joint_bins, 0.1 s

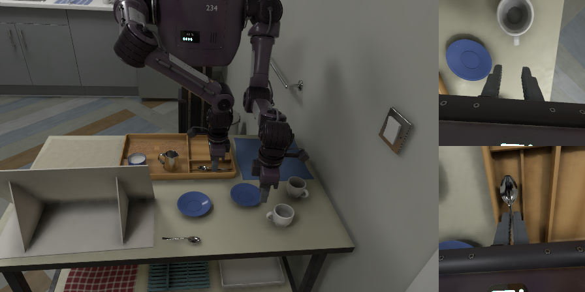R joints 86 -6 -124 91 -57 -5 -84, 339 59 37, -1 -1 -100, -100 -3 1, 4. L joints 24 -3 -3 83 -5 -107 -89, 562 179 121, 0 0 -100, 99 -13 0, 30. Torso joints 831. Base. Camera 1207 -46 758, -81 11 -58, 8 99 7

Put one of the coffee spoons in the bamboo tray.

127 128 127 127 129 128 128 10 128 128 128 128 128 128 128 69 128 128 128 128
